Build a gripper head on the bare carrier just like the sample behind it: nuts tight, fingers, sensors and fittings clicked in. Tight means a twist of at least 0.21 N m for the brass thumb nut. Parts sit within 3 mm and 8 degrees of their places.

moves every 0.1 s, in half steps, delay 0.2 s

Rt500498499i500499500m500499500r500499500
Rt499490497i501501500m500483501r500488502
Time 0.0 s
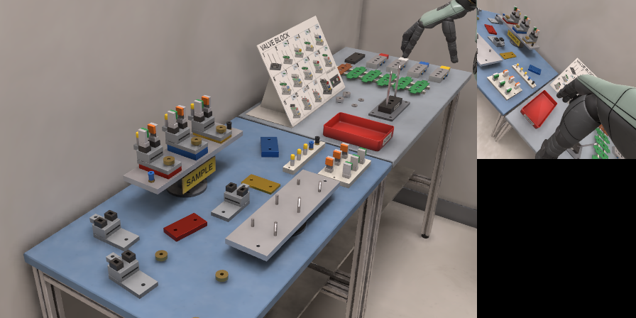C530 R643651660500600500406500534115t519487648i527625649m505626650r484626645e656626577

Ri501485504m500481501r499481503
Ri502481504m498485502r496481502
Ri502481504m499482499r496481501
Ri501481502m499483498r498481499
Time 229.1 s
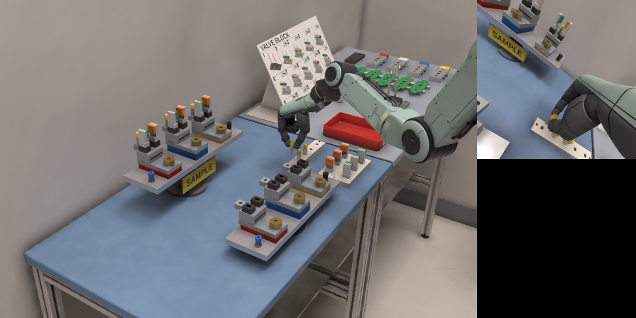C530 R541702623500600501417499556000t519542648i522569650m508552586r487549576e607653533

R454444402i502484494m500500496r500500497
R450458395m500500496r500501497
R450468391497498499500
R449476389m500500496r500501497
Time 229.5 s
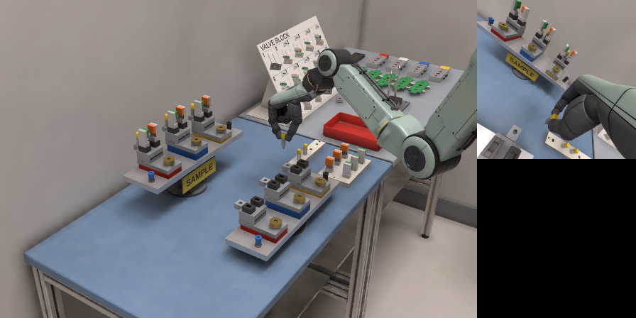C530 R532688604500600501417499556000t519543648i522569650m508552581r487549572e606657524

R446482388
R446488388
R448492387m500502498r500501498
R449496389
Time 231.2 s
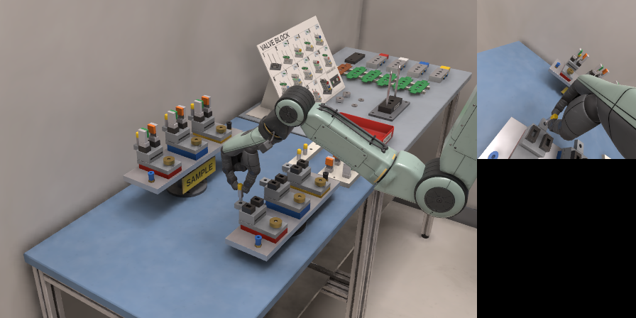C530 R504690542500600500417500555000t519543648i522569650m508554575r487551567e606663498

R500508500
R501506502
R499504503
R499504503
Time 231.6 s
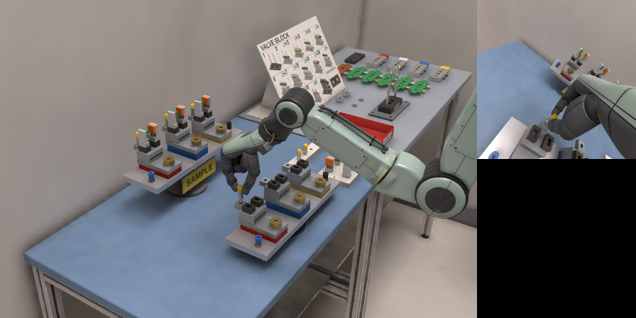C530 R504691542500600500417500555000t519543648i522569650m508554575r487551567e606663498

R499504503
R498506501
R500508500
R502508499
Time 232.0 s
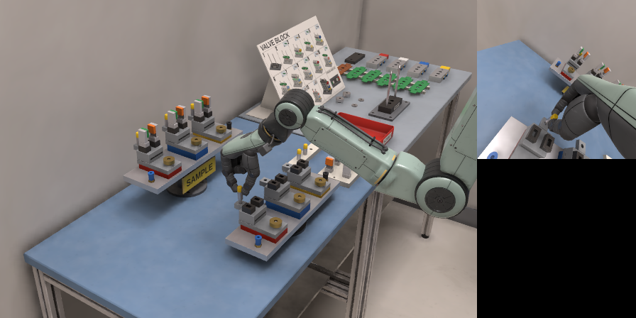C530 R504692542500600500417500555000t519543648i522569650m508554575r487551567e606663498

R500510500
R500508500
R500506500
hold
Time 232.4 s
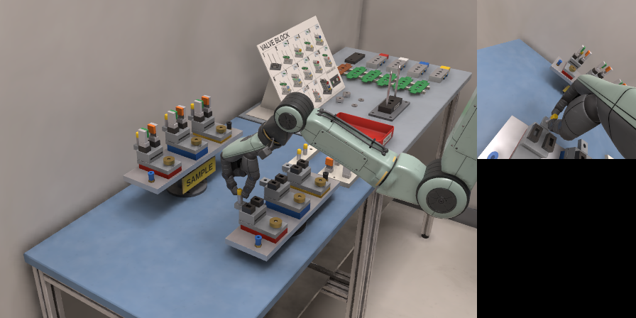C530 R504694542500600500417500555000t519543648i522569650m508554575r487551567e607663498

hold
Rt504520493i504481493m500500501r500501500
R500502500t505531487i506471486
Rt506533485i506468484
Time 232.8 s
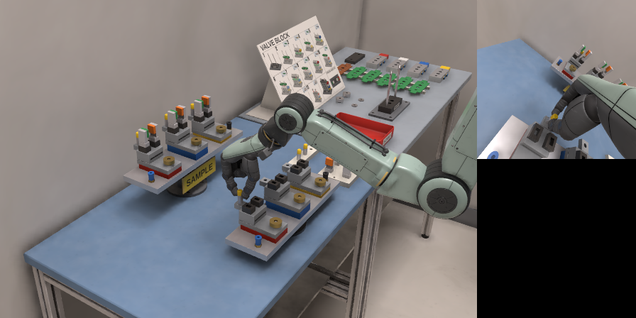C530 R504694542500600500417500555000t519543648i522569650m508554576r487551567e607663498

R500504500t505533485
R500506500t506533485
Rm500500499
R499508498
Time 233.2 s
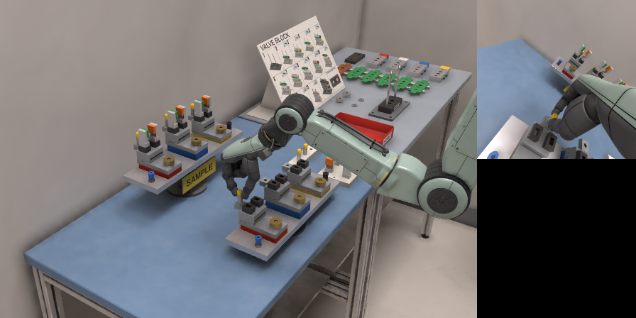C530 R504694542500600500417500555000t519544648i522568649m508554576r487552567e607663498

R499510498
R500512500
R500514500
R500516500
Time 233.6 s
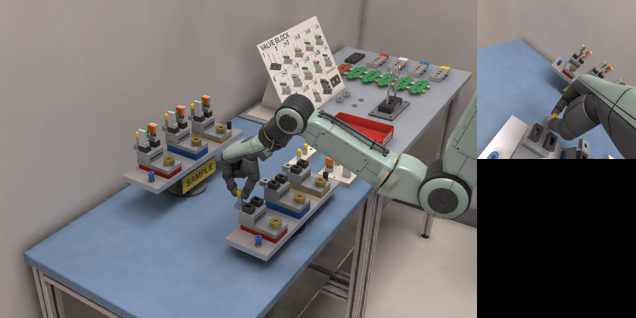C530 R504694542500600500417500555000t519544648i522568649m508554575r487552567e607663498

R500518500
R500522500
R500524500
R500524500
